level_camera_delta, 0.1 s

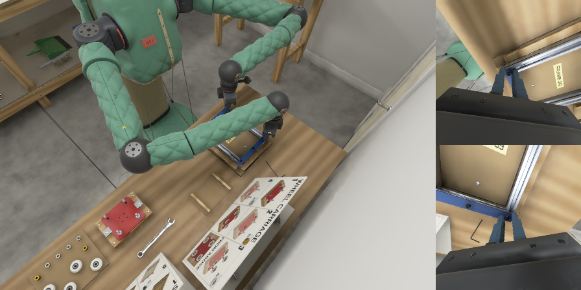R 218 904 564, 0 100 0, 18 0 98, 16. L 57 905 715, 0 100 0, 16 0 -99, 16. Base. Camera 974, 1 87 49, 100 -2 0

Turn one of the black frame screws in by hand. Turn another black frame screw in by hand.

R500500501500496500500 L500500500500495500500 B500500500
